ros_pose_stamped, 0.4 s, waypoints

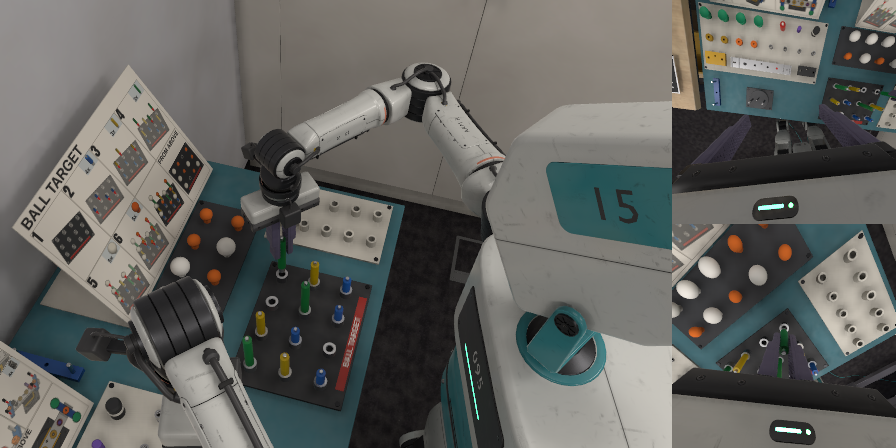R 395 -369 964, 0 0 -100, -88 -48 0, 15. L 470 59 1216, 0 0 -100, 0 -100 0, 128. Camera 374 313 1949, -7 -60 -80, -100 4 6
right_pose: {position: {x: 0.3954, y: -0.3690, z: 0.9645}, orientation: {x: -0.861, y: 0.509, z: -0.001, w: 0.000}}
right_gripper: {position: 0.0148}
left_pose: {position: {x: 0.4696, y: 0.0590, z: 1.2160}, orientation: {x: 1.000, y: 0.001, z: 0.000, w: 0.000}}
left_gripper: {position: 0.1280}

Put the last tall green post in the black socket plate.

right_pose: {position: {x: 0.3957, y: -0.3696, z: 0.9602}, orientation: {x: -0.861, y: 0.509, z: -0.002, w: 0.000}}
right_gripper: {position: 0.0000}
left_pose: {position: {x: 0.4697, y: 0.0592, z: 1.2160}, orientation: {x: 1.000, y: 0.001, z: 0.000, w: 0.000}}
